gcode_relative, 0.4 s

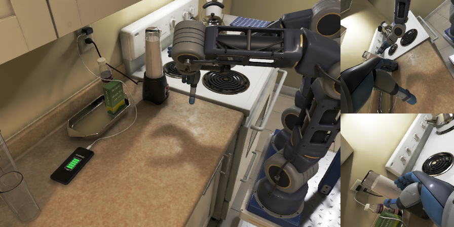R 723 -60 243, 83 55 7, 55 -78 -31, 46, tips 13 10 105, 18 69 105, 3 68 105, -10 69 103. L 517 189 271, 0 0 -100, -43 90 0, 81, tips 13 10 103, 18 -89 104, 3 -89 105, -11 -90 102. Camera 263 760 686, 39 -68 -63, -87 -49 -1

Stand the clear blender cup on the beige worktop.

T1 G91 G1 X5.6 Y-12.4 Z-13.1 A-6.9 B-3.0 C-3.8 S45.7
